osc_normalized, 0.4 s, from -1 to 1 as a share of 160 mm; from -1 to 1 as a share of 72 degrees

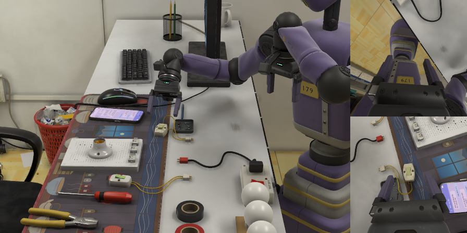R 337 -364 61, 65 43 -63, 55 -83 0, 68. L 229 -24 194, -2 0 -100, 0 -100 0, 68. Camera 1357 788 784, -61 -66 -43, -73 68 -1

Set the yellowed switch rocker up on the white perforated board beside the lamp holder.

[0.114, 0.089, -0.183, 0.000, 0.000, 0.000, -0.29, 0.046, 0.002, 0.001, 0.000, 0.000, 0.000, -1.00]
